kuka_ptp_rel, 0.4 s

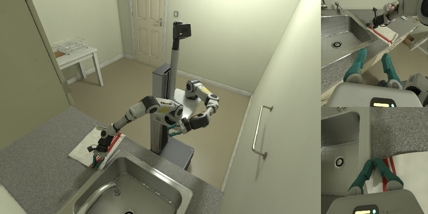R joints 103 48 -22 83 90 38 78, -149 -753 937, 11 -76 -65, -99 -14 0, 1. L joints -32 84 103 59 143 -59 -56, 156 -417 1113, -72 -60 -35, -65 76 4, 36. Torso joints 621. Camera 415 -995 1837, -38 66 -65, 85 52 3

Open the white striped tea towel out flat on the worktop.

R: PTP_REL {A1 -0.79, A2 -1.62, A3 0.06, A4 1.93, A5 0.19, A6 -0.58, A7 -0.38}
R: GRIP(0.0)
L: PTP_REL {A1 0.06, A2 0.01, A3 0.01, A4 0.06, A5 0.01, A6 0.01, A7 0.00}
